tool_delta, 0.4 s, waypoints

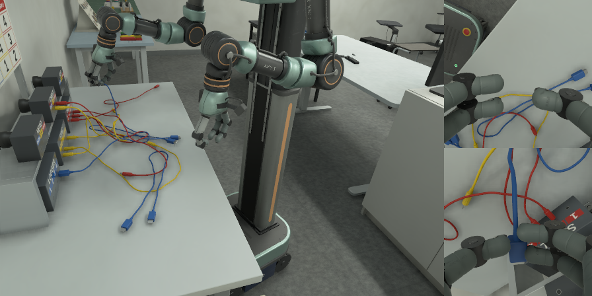R -431 426 1091, -29 96 0, -38 -12 -92, 8, tips 0 -15 130, 12 7 131, -12 13 131. L -13 409 671, -8 100 -4, -54 -7 -84, 24, tips 0 21 129, 12 -20 131, -12 -20 130. Base. Camera 580, 2 53 85, 100 -5 0

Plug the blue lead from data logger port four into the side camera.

R496546503484508438492t500515490i500489493m500487493 L500500500500500500501t500501500i500500500m500500500 B500500500
